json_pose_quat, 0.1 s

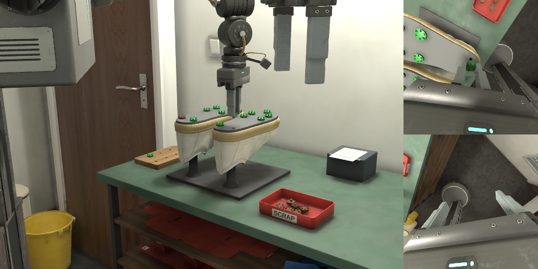R 437 -409 440, 0 0 -100, 0 -100 0, 110. L 488 224 246, -1 0 -100, -59 -81 0, 21. Camera 245 -949 508, 13 96 -26, 99 -13 -2
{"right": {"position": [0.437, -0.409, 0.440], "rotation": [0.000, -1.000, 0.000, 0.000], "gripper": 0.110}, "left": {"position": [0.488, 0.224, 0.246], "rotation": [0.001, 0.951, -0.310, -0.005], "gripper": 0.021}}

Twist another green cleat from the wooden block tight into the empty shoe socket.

{"right": {"position": [0.437, -0.408, 0.440]}, "left": {"position": [0.487, 0.224, 0.226], "gripper": 0.000}}
